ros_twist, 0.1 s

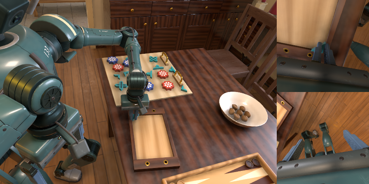R 310 -201 290, 0 0 -100, -18 -98 0, 110. L 388 167 36, 1 1 -100, -93 -37 -1, 9. Base. Camera 495 -372 701, -13 72 -68, 97 25 8

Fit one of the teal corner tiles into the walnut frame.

right_twist: {linear: {x: 0.000, y: 0.000, z: 0.000}, angular: {x: 0.00, y: 0.00, z: 0.00}}
right_gripper: {position: 0.110}
left_twist: {linear: {x: 0.000, y: 0.000, z: 0.000}, angular: {x: 0.00, y: 0.00, z: 0.00}}
left_gripper: {position: 0.020}
cmd_vel: {linear: {x: 0.000, y: 0.000}, angular: {z: 0.00}}
